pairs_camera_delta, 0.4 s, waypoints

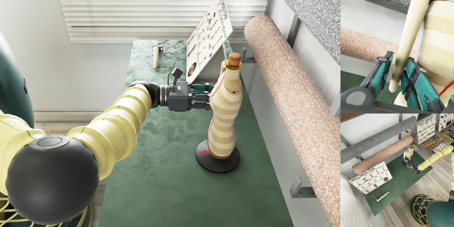R 142 -51 845, 100 1 3, 1 66 -75, 27. Base. Camera 698, 1 -75 -66

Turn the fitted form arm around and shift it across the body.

position x=-3 y=+0 z=+0 rotation rx=+0.2 ry=-0.1 rz=+0.1 | base forward=+0 left=+0 turn_left=+0.0
